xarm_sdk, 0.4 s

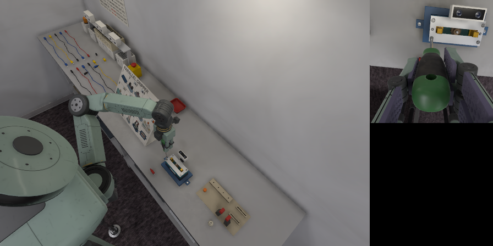R 559 -29 229, 0 0 -100, -1 -100 0, 30. Base. Camera 232 -424 1094, 45 39 -81, 68 -73 3
arm.set_servo_cartesian([558.7, -29.2, 229.3, -179.9, 0.1, -0.6])
arm.set_gripper_position(214)
base.move(0.0, 0.0, 0.0)

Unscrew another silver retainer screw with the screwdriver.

arm.set_servo_cartesian([558.8, -29.3, 226.3, -179.9, 0.2, 48.6])
arm.set_gripper_position(3)
base.move(0.0, 0.2, 0.0)
